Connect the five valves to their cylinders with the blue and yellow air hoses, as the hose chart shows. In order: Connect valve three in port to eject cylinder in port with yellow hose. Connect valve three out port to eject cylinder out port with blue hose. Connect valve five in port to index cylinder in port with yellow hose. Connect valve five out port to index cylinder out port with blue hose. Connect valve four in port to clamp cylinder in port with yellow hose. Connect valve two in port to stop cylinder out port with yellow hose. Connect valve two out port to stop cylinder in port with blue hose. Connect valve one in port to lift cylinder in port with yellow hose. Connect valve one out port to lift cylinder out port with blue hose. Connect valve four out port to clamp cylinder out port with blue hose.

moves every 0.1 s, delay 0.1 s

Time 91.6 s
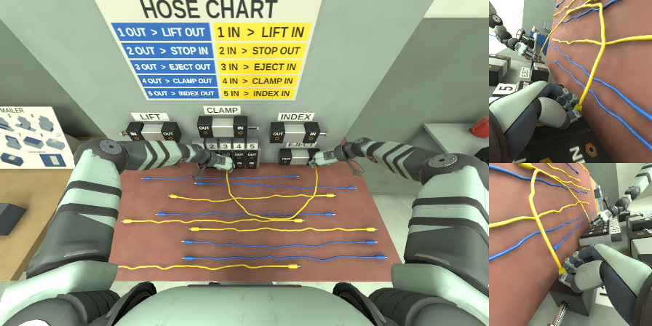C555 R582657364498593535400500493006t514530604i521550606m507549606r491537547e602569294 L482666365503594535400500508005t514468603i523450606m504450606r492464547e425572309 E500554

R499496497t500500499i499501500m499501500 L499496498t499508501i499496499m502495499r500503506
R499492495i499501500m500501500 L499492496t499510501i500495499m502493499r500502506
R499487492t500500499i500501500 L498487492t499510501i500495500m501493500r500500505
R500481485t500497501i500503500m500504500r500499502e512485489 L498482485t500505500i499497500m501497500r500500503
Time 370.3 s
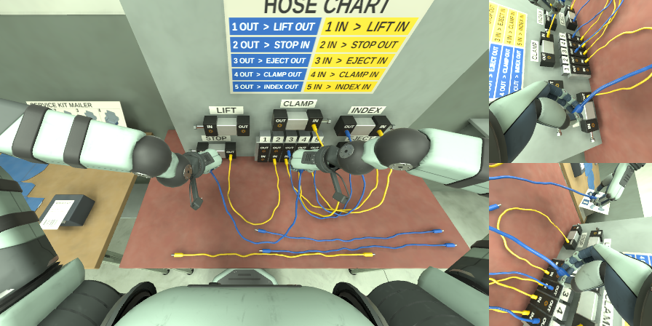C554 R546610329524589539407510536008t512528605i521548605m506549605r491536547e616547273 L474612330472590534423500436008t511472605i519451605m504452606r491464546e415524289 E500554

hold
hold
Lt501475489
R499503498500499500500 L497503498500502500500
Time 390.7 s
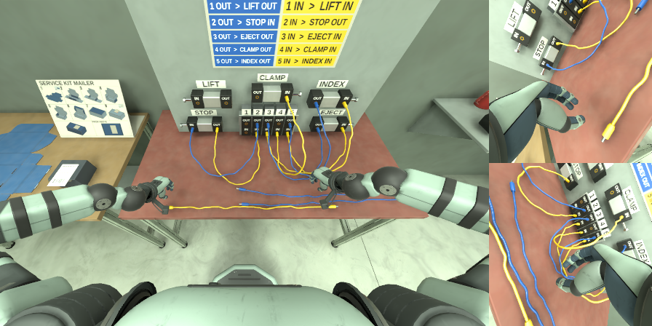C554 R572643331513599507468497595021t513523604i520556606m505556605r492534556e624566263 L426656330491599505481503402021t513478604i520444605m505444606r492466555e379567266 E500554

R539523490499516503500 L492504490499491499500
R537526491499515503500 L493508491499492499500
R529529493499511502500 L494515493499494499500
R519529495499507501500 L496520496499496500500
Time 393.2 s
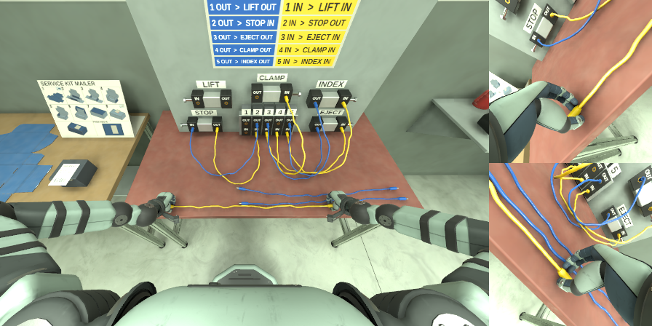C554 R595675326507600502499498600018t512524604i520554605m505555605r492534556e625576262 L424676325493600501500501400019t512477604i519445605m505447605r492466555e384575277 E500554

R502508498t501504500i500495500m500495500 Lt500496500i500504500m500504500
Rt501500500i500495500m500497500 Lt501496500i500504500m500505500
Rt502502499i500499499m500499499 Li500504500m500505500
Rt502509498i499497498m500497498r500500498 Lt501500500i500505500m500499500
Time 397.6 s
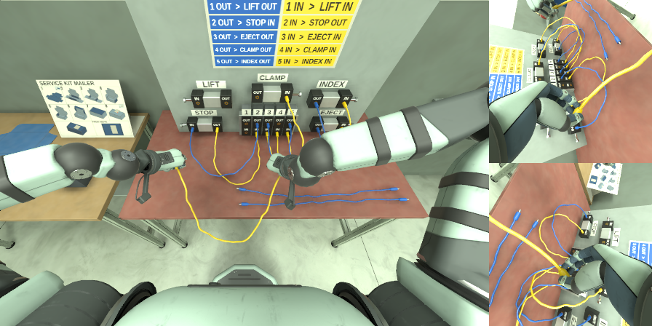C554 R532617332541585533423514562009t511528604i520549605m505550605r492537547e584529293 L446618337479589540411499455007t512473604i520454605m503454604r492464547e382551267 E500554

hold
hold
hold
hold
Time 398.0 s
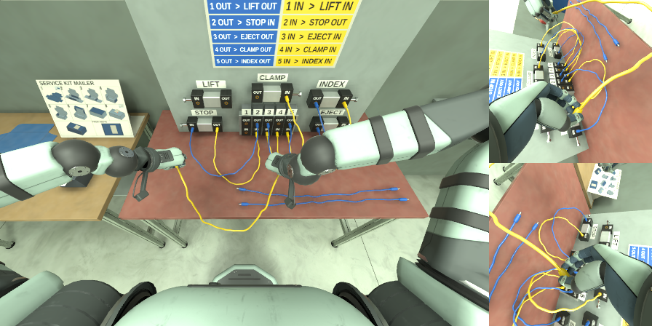C554 R532617332541585533422514561009t511528604i520549605m505550605r492537547e583529293 L446617337480589540410499456007t512473604i520454605m503454604r492464547e382551267 E500554

hold
R502500498 L501500498
hold
hold
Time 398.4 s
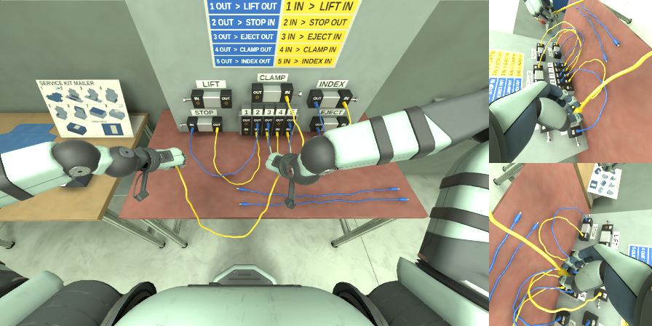C554 R532617332541585533422514561009t511528604i520549605m505550605r492537547e584529293 L446617337479589540410499456007t512473604i520454605m503454604r492464547e382551267 E500554

hold
Rt503515495i498493498
B502500500
B508502500
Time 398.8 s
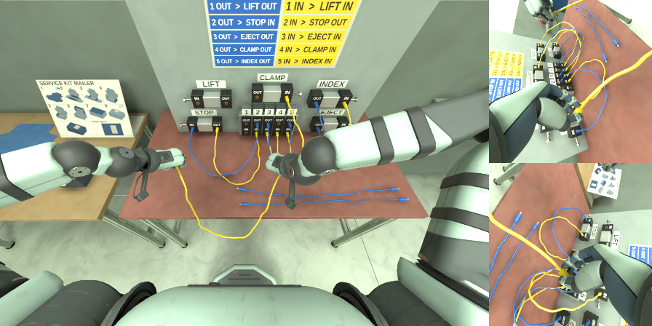C554 R532617332541585533422514561009t512528604i520549605m505550605r492537547e584529293 L446617337479589540410499456007t512473604i520454605m503454604r492464547e382551267 E500554

B518504500
B529507500
B537509500
B543510499
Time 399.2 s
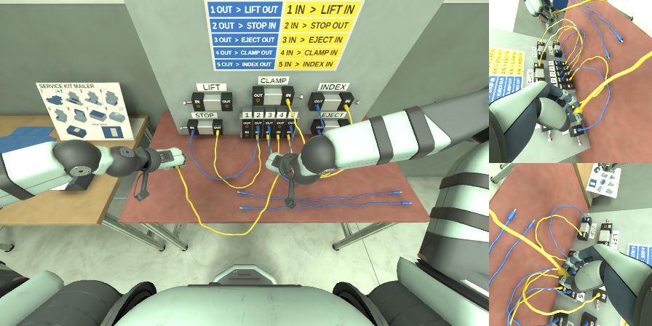C554 R532617333541585533422513561009t512528604i520550605m505549605r492537547e583530296 L446617338479589541410499456007t512473604i520454605m503454604r492464547e382551270 E500554

B547510499
B548511500
L502498497 B546510500
B541509500
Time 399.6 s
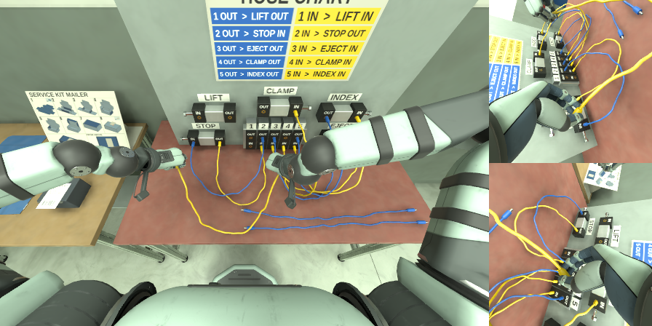C554 R532617332541585533422514561009t512528604i520550605m505549605r492537547e584529293 L446618337479589540410499456007t512473604i520454605m503454604r492464547e382551267 E500554

B534508500
B525506500
B515503500
hold
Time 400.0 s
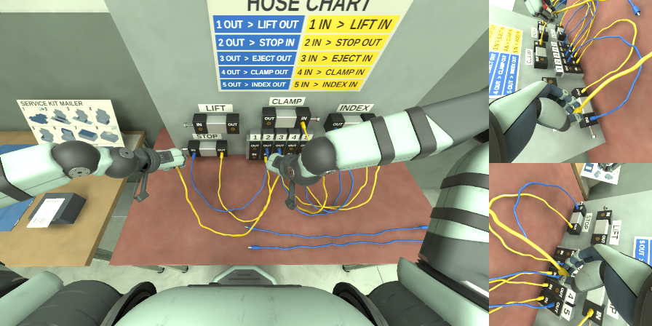C555 R532617331541585533422514561009t512528604i520550605m505549605r492537547e584529292 L446618336480589540410499456007t512473604i520454605m503454604r492464547e382551265 E500554

hold
hold
hold
hold
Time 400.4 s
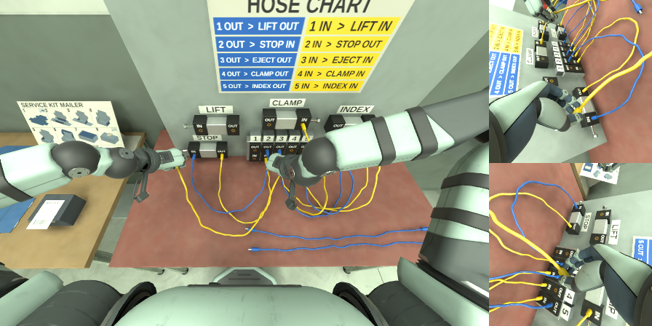C554 R532617332541585533422514561009t512528604i520550605m505549605r492537547e584529294 L446617337479589540410499456007t512473604i520454605m503454604r492464547e382551267 E500554

hold
hold
hold
hold
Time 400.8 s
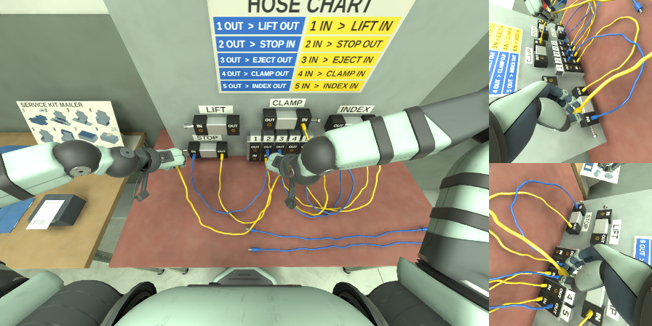C554 R532617332541585533422514561009t512528604i520550605m505549605r492537547e584529293 L446618337479589540410499456007t512473604i520454605m503454604r492464547e382551267 E500554

Rt501515494 L501499498
hold
R500503501500499500500 L501500500500501500500
R496511503499496500500 L504498501500504500500
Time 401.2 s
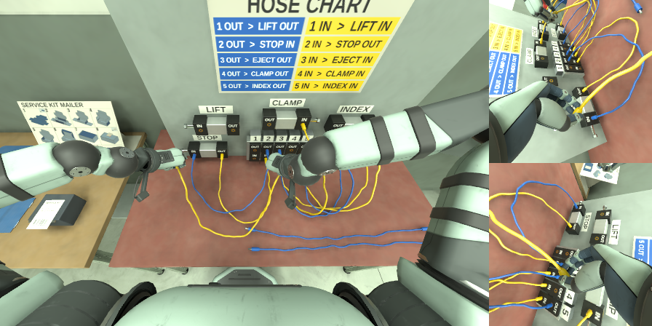C554 R532617332541585533422514561009t512529604i520550605m505550605r492537547e584529293 L446617337479589540410499456007t512473604i520454605m503454604r492464547e382551267 E500554

R492519505498492499500 L507495503500507500500
R487529509498487499500 L509494505500510500500
R484537512497484499500 L511493506499512500500
R483540512497483499500i499492497 L512492507499514500500
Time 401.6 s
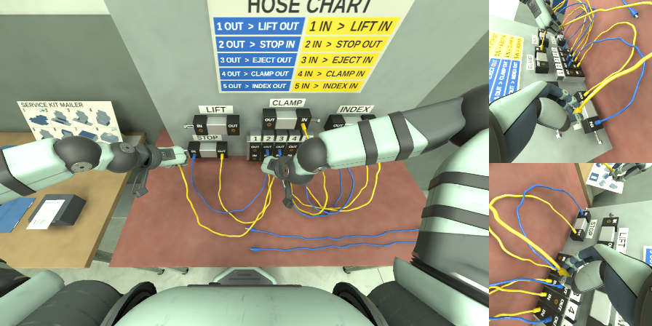C554 R528626335538585536415516551009t512529604i520550605m505550605r492537547e584536298 L449616339484589542406499465007t512473604i520454605m503454604r492464547e383550269 E500554

R482541513497482499500t502518493i499491496m499492496 L512493508500514500500
R482542513497482498500t502520492i498490496m499491496e492536515 L512494508499514499500
R482542515496482499500i498490496m499490495 L511496510498514499500
R484542519494484499500 L510500515496513499500
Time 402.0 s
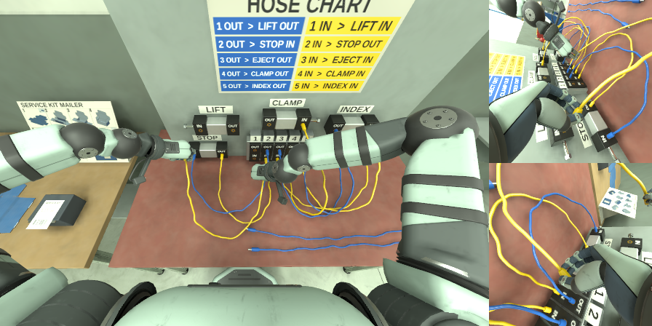C554 R520644341531586540406521526008t511529604i520549605m505550605r492537547e581552305 L454614342493590543401500486007t512473604i520454605m503454604r492464547e386547273 E500554

R488541525491487499500 L509506521493510500500
R493534532488492500500 L506512529490506500500
R498524535487497501500 L504516533488502499500
R500511530490500501500 L502511528490500500500
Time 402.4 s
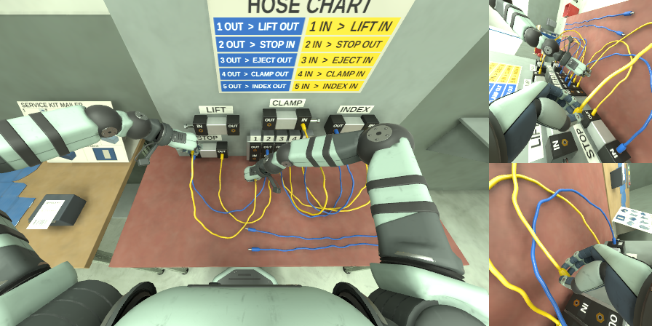C554 R514662353524591533403524504008t511529604i520549605m504549605r492537547e571565310 L458617352500594534400500501007t512473604i520454605m503454604r492464547e395545285 E500554

R501502521494500500500 L501502520494500500500
R501498509497500500500 L500498508497500500500
Rt503518493i499491497m501492496 L500498500
Rt502514495i499493498m501493497
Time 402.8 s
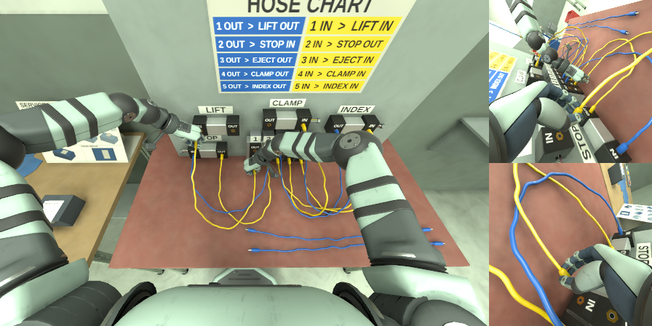C555 R514666362523595522403524501008t511529604i520549605m504549605r492537547e563570311 L458620360501597523400500502007t512473604i520454605m503454604r492464547e404546293 E500554

L501499499
hold
hold
R501499500 L501499499
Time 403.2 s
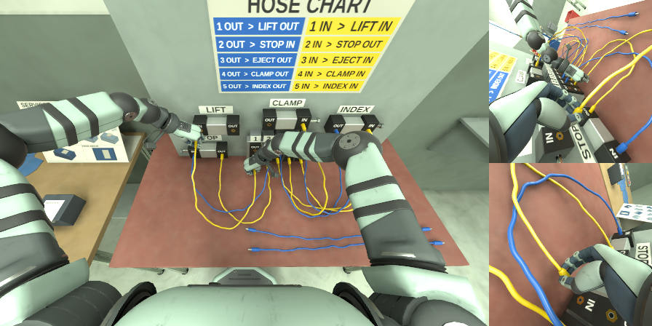C554 R514666362524595522403524501009t511529604i520550605m506550605r492537547e563570311 L458620361501597523400500502007t512473604i520454605m503454604r492464547e404546294 E500554

hold
hold
hold
L501499499
hold
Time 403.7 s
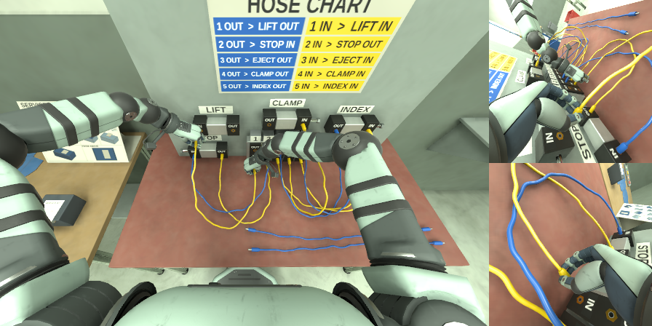C554 R514665362524595522403524501009t511529604i520550605m506550605r492537547e562570311 L458620361500597523400500502007t512473604i520454605m503454604r492464547e405546294 E500554

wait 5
Rt503514495
hold
hold
hold
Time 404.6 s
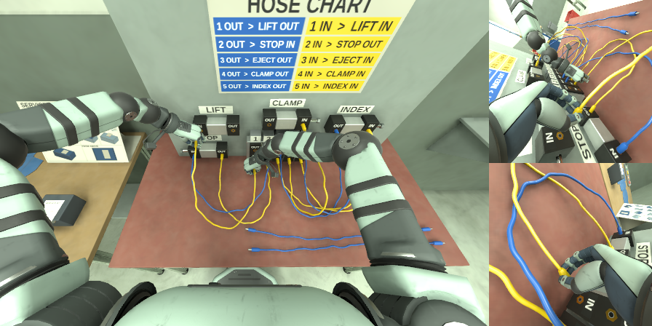C554 R514665362524595523403524501009t512529604i520550605m506550605r492537547e562570311 L458620361500597523400500502007t512473604i520454605m503454604r492464547e405546294 E500554

hold
hold
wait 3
R502500506 L502498506499502500500
R503500513500499500500 L502497513497503500500
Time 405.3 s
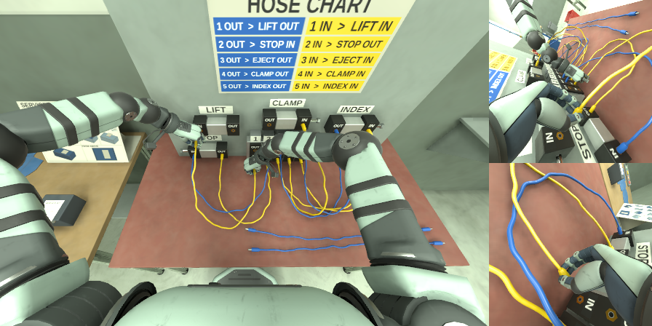C554 R514665363524595522403524501009t512529604i520550605m506550605r492537547e562570311 L458620362501597523400500502007t512473604i520454605m503454604r492464547e405546294 E500554

R503501516500498500500 L502498516497504500500
R503501516500498500500 L502498516497503501500
R502500514 L502498513498502501500
R501499510 L501498509500501500500
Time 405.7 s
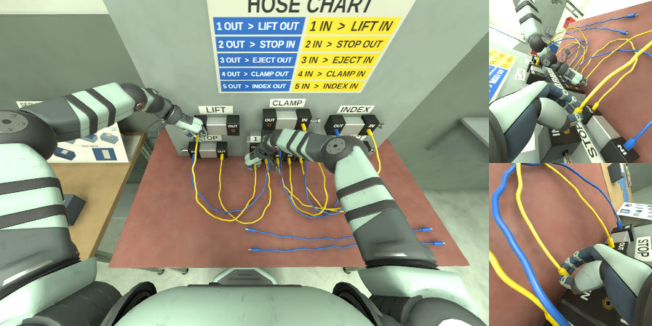C555 R515666371523595523403524499009t512529604i520550605m506550605r492537547e556575311 L458619369501598518400500507007t512473604i520454605m503454604r492464547e414547300 E500554

R500500505 L501499505
R500500502 L501500502
hold
L502500499
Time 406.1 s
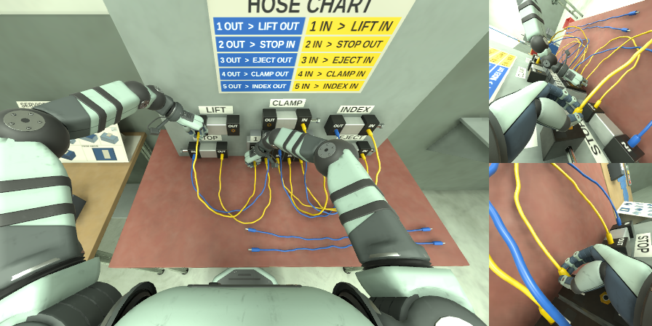C554 R515666373523595523403524498009t512529604i520550605m506550605r492537547e554576311 L459619371502598518400500508007t512473604i520454605m503454604r492464547e416548302 E500554

hold
R501499498 L501499498
hold
hold
L500498498
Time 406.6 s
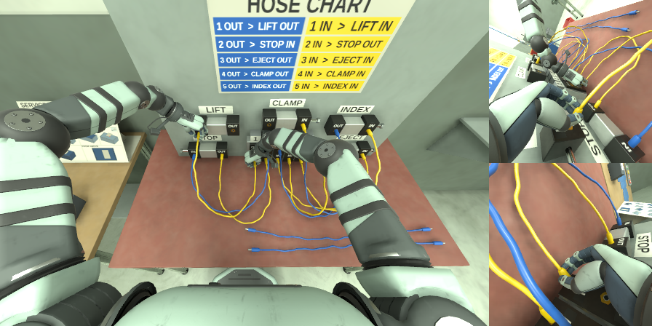C554 R515667373523595523403524499009t512529604i520550605m506550605r492537547e554577311 L459619371501598518400500508007t512473604i520454605m503454604r492464547e416548302 E500554

R501498497 L500498497
hold
hold
hold
hold
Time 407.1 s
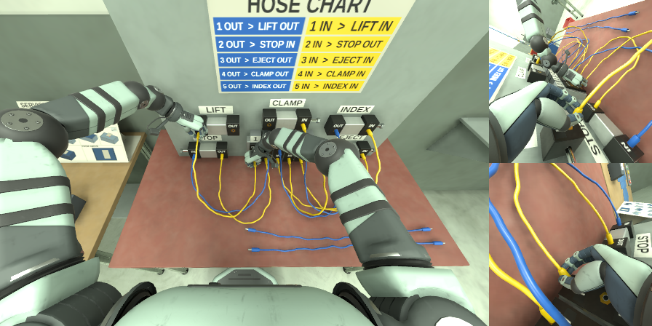C554 R515666373523595523403524499009t512529604i520550605m506550605r492537547e554576311 L459619371501598518400500508007t512473604i520454605m503454604r492464547e415548301 E500554

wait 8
R501500500499499500500 L502500500
R500501501498499501500 L503502501499501500500
R500502501 L503502501
R500501501 L502501501500500500500
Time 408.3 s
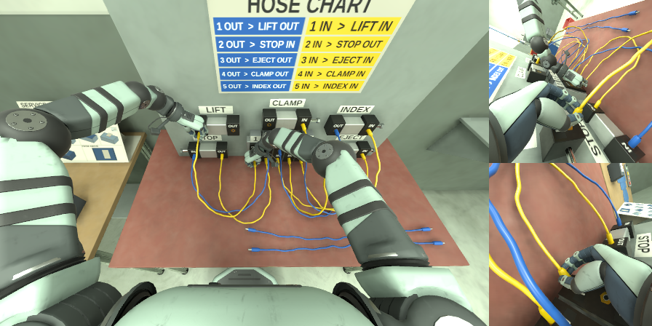C554 R515667373522595522403524497009t512529604i520550605m506550605r492537547e553578311 L459620372502598518400500508007t512473604i520454605m503454604r492464547e417548302 E500554

R500500500 L501500501
R501499500 L501499500
L501499500
hold
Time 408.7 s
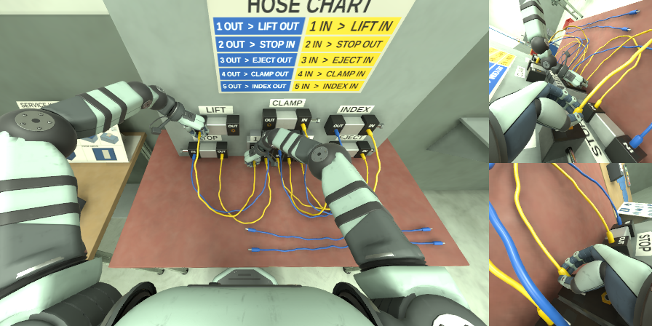C554 R515667374522595521403523497009t513528604i520550605m506549605r492537547e551579311 L459620373502598518400500508007t513473604i520454605m503454604r492464547e418549303 E500554

Rt501516494i498491496m499492496
Rt501518493i498490496m499491496
R501498499500499500500t502524490i498487495m499489495 Lt503475489i497514494m501511494
R501497499502497500500t502526488i497486494m499488494 L501499499502501500500t503472488i497516494m501512494
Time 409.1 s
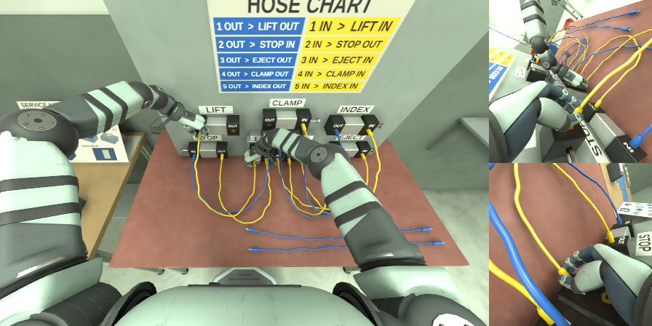C554 R515667375522595521403523497008t513529604i520550605m506549605r492537547e551580311 L459620373502598518400500508007t513473604i520454605m503454604r492464547e418549304 E500554

R501495500505496500500t503527488i497485494m498487494 L500500500503502500500i497516493m501513493
R501495501504497500500 L500500501503501500500t503471487i495516493
R501495502503499500500m499487493 L501500502503500500500m501513493
R501496504504499500500 L500500503503500500500
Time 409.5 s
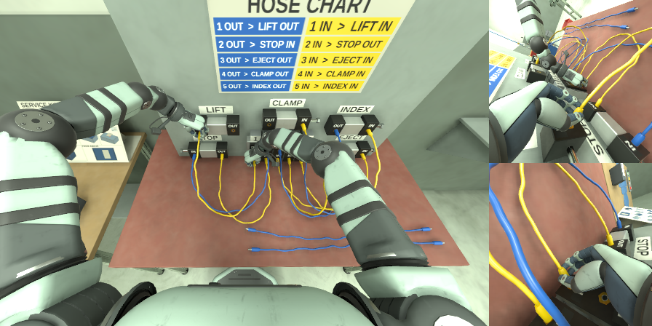C554 R515667375521594526403524494007t513530604i520550605m503549605r492537547e552578311 L459620373502598521401500510006t514473604i521454606m501455604r492464547e417549303 E500554

R501497505504499500500 L499500504503500500500
R501497506504500500500 L499500504504500500500
R502497506504500500500t500526488i496484493 L499500505
R502498506 L499500506502499500500
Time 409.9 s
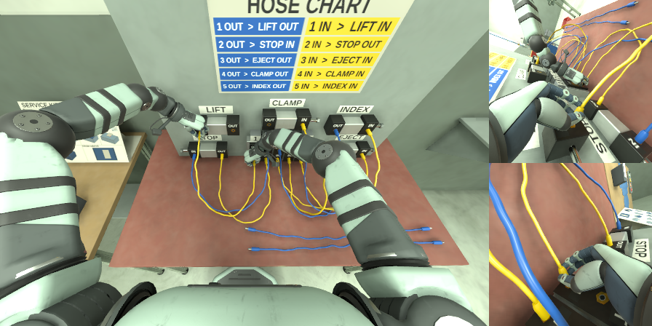C554 R514666376521593530403524493007t514530604i521550606m505549605r492537547e553577312 L459620375502597525401500511006t515473604i524454606m502456604r492464547e416549304 E500554

R502498506502500500500 L500500506502499500500
R502498504501500500500 L500500503500500500500
R502497503499501500500 L499500502498500500500
L500500501
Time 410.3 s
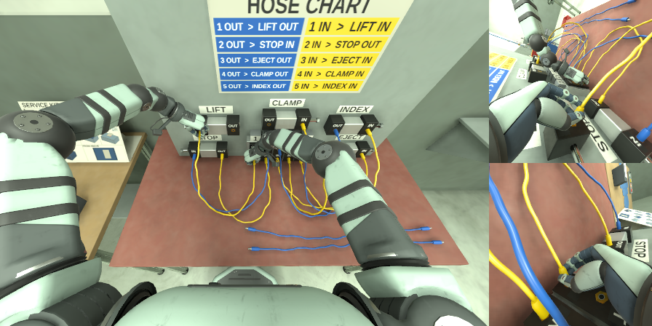C554 R514666377521593531403524493007t514530604i518551605m505549605r492537547e553578312 L459620376503596526401500511005t516473604i524454606m502456604r492464547e417550304 E500554

L500500501
Rt499525488i499483493
hold
R502498502t498520492i500487495m500490495
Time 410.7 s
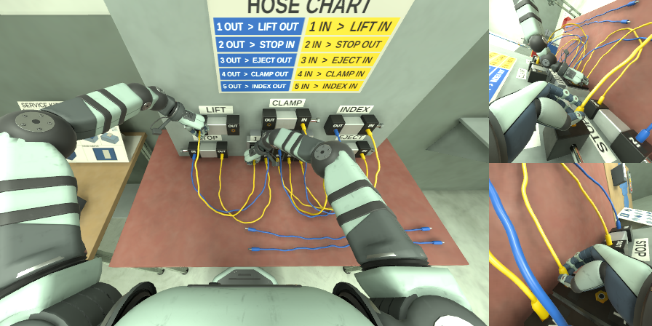C554 R514666376521593530403524493007t513530604i518551605m505549605r492537547e553578312 L459620375503597525401500511005t516473604i524454606m502456604r492464547e417550304 E500554

R502498501t499507498i500496499m500496499 L500500500t499478491i494511495m503508495r500501502
R501498499t501500500i499500500m499500500 L500500499t498492497i496498499m503498499r500501504
R501498498502501500500t501500500i499501500m499501500 L499501498502498500500t497502500i498492500m503490501r500502508
R501499497503503501500i499501500 L500501497504496500500t497504500i499492499m501490501r500502506
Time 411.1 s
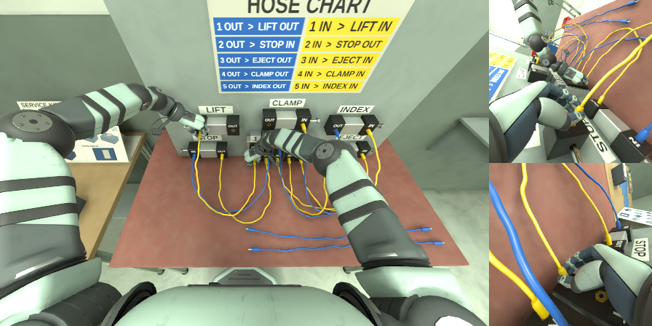C554 R514666376521593531403524494011t514527605i518552606m504550606r492537547e554576311 L459620375502597526400500509009t515472604i521449606m505451604r492465551e415549302 E500554

R501501496504504501500t500500499i500501499m500501499e509502500 L500500496506495500500t496505501i499494499m501491501r500501504e488503494
R501501496504504500500t499498499i499503499m500503499e508503500 L500499495507494500500i499497499m500497500e485504493
R501500495503503500500t499497499i499504500m500504499 L500499496505496500500t499501500i499500500
R500500496502502500500t500497500 L501498497503498500500t501500500m500501500
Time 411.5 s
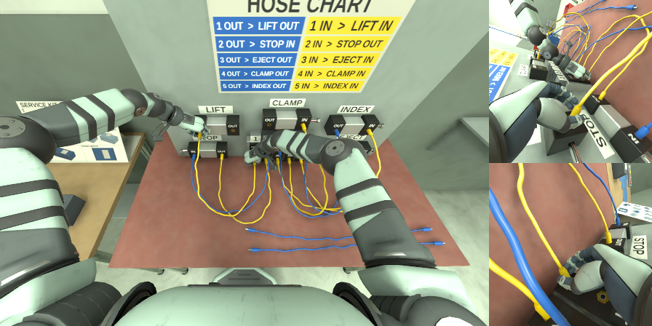C554 R515666375523591534403524500014t514526604i517554605m504553605r492537547e558576311 L459621374500594534400499502021t512477605i520444605m505444605r492466555e410549299 E500554

Ri501500500m500502500r500499502 L501499498
Rt500499501i502499500m501501501r500498505
R501499499i502499500r500498505
Rt499500500i502500500r500498505
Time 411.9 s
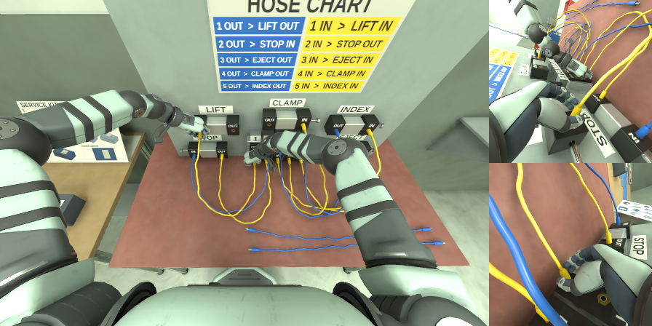C554 R514666375523591535403524502019t513524604i518555605m505555605r492535550e559575311 L459620374500594535400499501020t513477605i520445605m505444605r492466555e409549298 E500554

Rt499501500i501499500m500498500r500499505 Lt500498500i500501500m500502500
R501499499t499505500i501495500m500495500 L501500499t500495500i500505500m500505500
R501499500500499501500m500495500 L501501500501500499500
Rt500505500i500495500m500495500 Lt500495500i500505500m500505500
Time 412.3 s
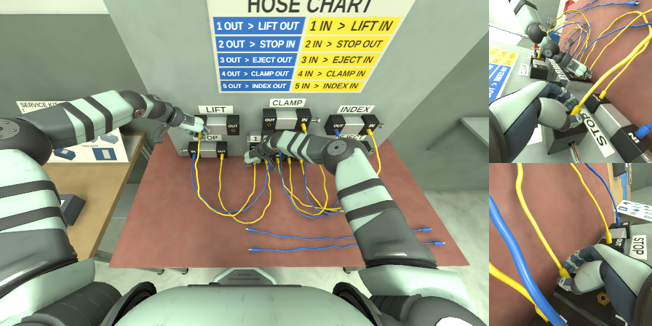C554 R514666375523591535403524502014t512526605i520552605m505552605r492534556e559575311 L459621374500594535400500501014t513474605i520448605m505448605r492466555e409549298 E500554

Rt500499500i500495500m500494500 L501501499t500495500i500505500m500505500
Rt501507498i499496499m500496498r500500499 Lt500493498i499503499m500503499
Rt502523491i498491496m499491495r500500498 L501500499t502479491i498509496m499509495r500500498
Rt505535482i497486493m499486491r500500497 Lt504467482i497515493m499515491
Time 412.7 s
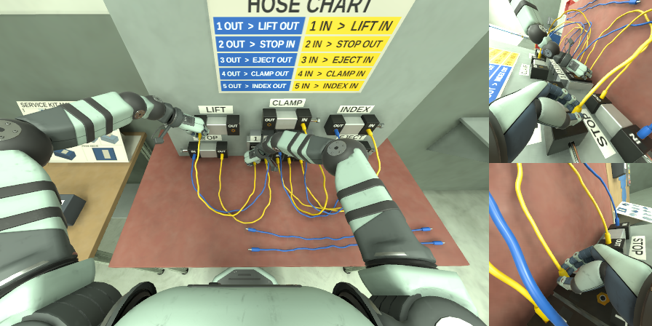C554 R514666375522591535403523501009t513528604i520549605m505549605r492534555e559576311 L459621374501593536400500501009t513471605i520450605m505450605r492466555e409550298 E500554

Rt505537479i497483492m499484490 Lt505465479i497518491m499517490r500500497
Ri497482491m498483490r500500498 L501498499t505465480i497519491m497518490
R501498498r500500498 Lr500500498
R502498500500499500500r500500498 L499497500r500500498
